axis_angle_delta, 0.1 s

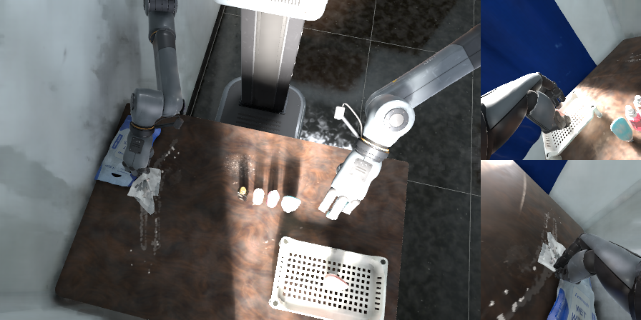R 511 -258 32, 9 -10 -99, 99 -8 10, 0, tips 14 39 124, 24 50 125, 6 49 125, -13 48 121. L 542 243 251, 26 -6 -96, -93 25 -26, 30, tips 17 -23 123, 26 -70 124, 6 -70 125, -13 -40 66. Camera 762 92 1019, -33 -8 -94, -23 97 0

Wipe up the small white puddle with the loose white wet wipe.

right position: -2.1 0.2 -0.2; rotation: -0.02 0.10 -0.99 5.0; thumb: 0.4 0.8 -0.2; index: 0.0 -0.4 -0.2; middle: 0.0 -0.3 -0.2; ring: 0.0 0.0 0.0
left gripper: 3.1; thumb: 0.0 0.0 0.0; index: 0.0 0.0 0.0; middle: 0.0 0.0 0.0; ring: 0.0 0.0 0.0
